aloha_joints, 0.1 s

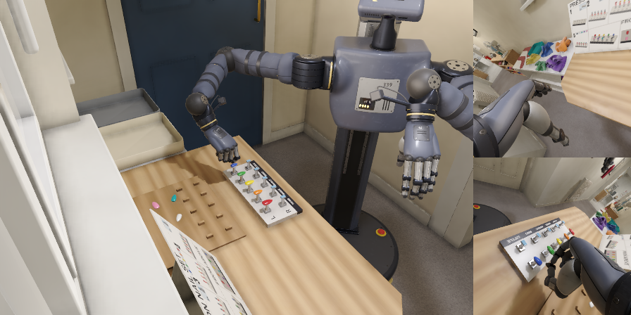R joints 99 117 -105 113 119 -72 -72, 284 -466 83, 0 0 -100, 47 88 0, 2, tips 18 34 107, 18 57 108, 6 44 64, -10 42 58, -22 41 52. L joints 82 15 -55 105 49 -115 66, 527 24 276, 0 0 -100, -100 0 0, 96, tips 15 12 123, 21 -106 124, 4 -106 125, -13 -107 122, -28 -104 102. Torso joints 631. Base. Camera 1306 -228 873, -79 -16 -59, -18 98 -2
[1.435, 0.264, -0.959, 1.828, 0.861, -2.007, 1.158, 1.00, 0.015, 0.012, 0.123, 0.021, -0.106, 0.124, 0.004, -0.106, 0.125, -0.013, -0.107, 0.122, -0.028, -0.104, 0.102, 1.731, 2.038, -1.831, 1.968, 2.076, -1.253, -1.264, 0.02, 0.018, 0.034, 0.107, 0.018, 0.057, 0.108, 0.006, 0.044, 0.064, -0.010, 0.042, 0.058, -0.022, 0.041, 0.052, 0.631, 0.000, 0.000, 0.000]

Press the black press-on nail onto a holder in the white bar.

[1.435, 0.265, -0.959, 1.828, 0.860, -2.007, 1.158, 1.00, 0.015, 0.012, 0.123, 0.021, -0.106, 0.124, 0.004, -0.106, 0.125, -0.013, -0.107, 0.122, -0.028, -0.104, 0.102, 1.698, 2.129, -1.817, 2.083, 2.019, -1.146, -1.108, 0.00, 0.018, 0.038, 0.104, 0.019, 0.052, 0.106, 0.006, 0.045, 0.064, -0.010, 0.042, 0.057, -0.021, 0.041, 0.053, 0.631, 0.000, 0.000, 0.000]
